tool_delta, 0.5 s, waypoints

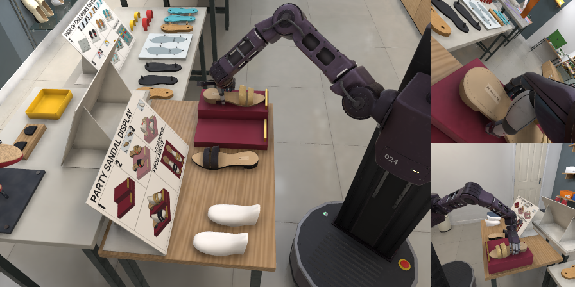R -6 823 997, 6 100 -1, 8 0 100, 57, tips 13 4 105, 18 72 105, 3 75 105, -11 78 102, -23 71 92. Base. Camera 916, -3 74 67, 100 5 0

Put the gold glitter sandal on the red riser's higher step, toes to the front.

R500500503500500500524t500484498i500516499m500515500r500512500l500515494 B500500500
